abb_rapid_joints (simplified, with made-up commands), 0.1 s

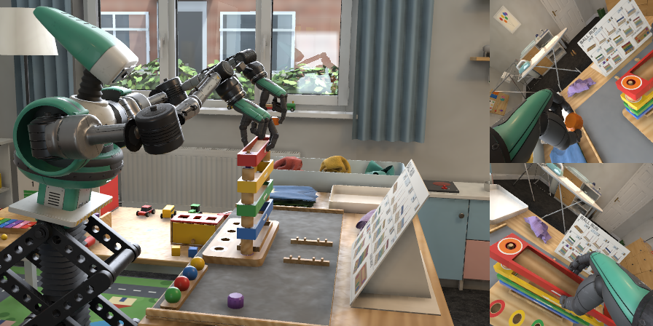R joints 107 15 -72 94 61 -98 76, 529 46 296, 0 8 -100, 100 -4 0, 44, tips 15 17 124, 24 76 125, 7 76 125, -10 43 56, -22 42 51. L joints 132 72 -96 98 92 -76 17, 545 332 336, 0 0 -100, -98 18 0, 19, tips 15 -22 124, 15 -69 125, 6 -44 67, -10 -42 59, -21 -40 54. Torso joints 188. Base. Camera 731 -1541 549, -14 97 -19, 99 15 1
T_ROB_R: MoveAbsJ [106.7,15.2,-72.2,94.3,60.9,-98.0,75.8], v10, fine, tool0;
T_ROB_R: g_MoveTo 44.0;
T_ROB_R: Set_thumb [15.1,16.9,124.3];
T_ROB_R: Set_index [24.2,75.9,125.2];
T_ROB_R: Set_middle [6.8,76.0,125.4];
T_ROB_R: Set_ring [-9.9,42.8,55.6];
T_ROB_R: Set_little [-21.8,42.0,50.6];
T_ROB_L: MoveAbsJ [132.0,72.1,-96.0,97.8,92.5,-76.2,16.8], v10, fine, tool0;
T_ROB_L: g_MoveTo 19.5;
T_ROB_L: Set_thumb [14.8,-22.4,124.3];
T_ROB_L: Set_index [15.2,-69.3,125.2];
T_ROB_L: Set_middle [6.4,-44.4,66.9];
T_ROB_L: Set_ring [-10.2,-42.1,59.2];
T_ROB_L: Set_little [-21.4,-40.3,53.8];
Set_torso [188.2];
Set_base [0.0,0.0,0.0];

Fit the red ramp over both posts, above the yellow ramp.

T_ROB_R: MoveAbsJ [106.3,15.4,-72.4,94.6,60.6,-97.7,76.0], v20, fine, tool0;
T_ROB_R: g_MoveTo 29.4;
T_ROB_R: Set_thumb [16.6,47.8,116.3];
T_ROB_R: Set_index [22.6,61.1,122.3];
T_ROB_R: Set_middle [5.8,61.3,120.6];
T_ROB_R: Set_ring [-10.1,42.6,55.7];
T_ROB_R: Set_little [-21.2,41.6,51.0];
T_ROB_L: g_MoveTo 4.7;
T_ROB_L: Set_thumb [15.3,-27.3,123.4];
T_ROB_L: Set_index [15.7,-64.5,124.3];
T_ROB_L: Set_middle [6.4,-44.4,66.7];
T_ROB_L: Set_ring [-10.3,-42.2,59.1];
T_ROB_L: Set_little [-21.0,-40.2,53.9];
Set_base [0.1,0.0,0.0];
